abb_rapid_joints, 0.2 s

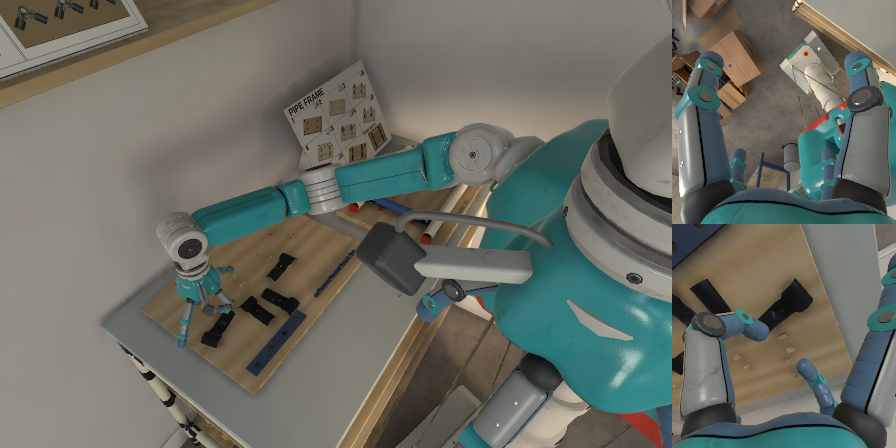R joints 29 54 -11 70 55 -97 55, 467 -551 902, 0 0 -100, 54 -84 0, 40, tips 0 -27 111, 96 0 108, 0 27 111, -96 0 108. L joints 132 18 -76 41 -56 115 -31, 419 -17 1391, -1 0 -100, 0 -100 0, 126, tips 0 73 123, 73 0 123, 0 -73 123, -73 0 123. Torso joints 523. Base. Camera 564 -12 1616, -45 -55 -70, -78 63 0
T_ROB_R: MoveAbsJ [29.1,54.2,-10.9,69.7,54.9,-96.9,55.2], vmax, fine, tool0;
T_ROB_R: g_MoveTo 40.5;
T_ROB_R: Set_thumb [0.0,-26.8,111.3];
T_ROB_R: Set_index [96.1,0.0,108.4];
T_ROB_R: Set_middle [0.0,27.1,110.8];
T_ROB_R: Set_ring [-96.2,0.0,108.5];
T_ROB_L: MoveAbsJ [132.3,18.5,-76.5,40.8,-56.4,114.8,-31.1], vmax, fine, tool0;
T_ROB_L: g_MoveTo 126.1;
T_ROB_L: Set_thumb [0.0,72.7,123.1];
T_ROB_L: Set_index [72.8,0.0,123.1];
T_ROB_L: Set_middle [0.0,-72.8,123.1];
T_ROB_L: Set_ring [-72.8,0.0,123.1];
Set_torso [522.9];
Set_base [0.0,0.0,0.0];

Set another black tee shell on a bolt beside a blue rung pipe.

T_ROB_R: MoveAbsJ [28.8,52.3,-12.0,66.3,53.5,-93.6,53.7], vmax, fine, tool0;
T_ROB_R: g_MoveTo 40.9;
T_ROB_R: Set_thumb [0.0,-27.0,111.4];
T_ROB_R: Set_index [96.2,0.0,108.7];
T_ROB_R: Set_middle [0.0,27.4,110.9];
T_ROB_R: Set_ring [-96.3,0.0,108.4];
T_ROB_L: MoveAbsJ [132.3,18.4,-76.5,40.7,-56.4,114.9,-31.2], vmax, fine, tool0;
Set_base [0.4,0.0,0.0];
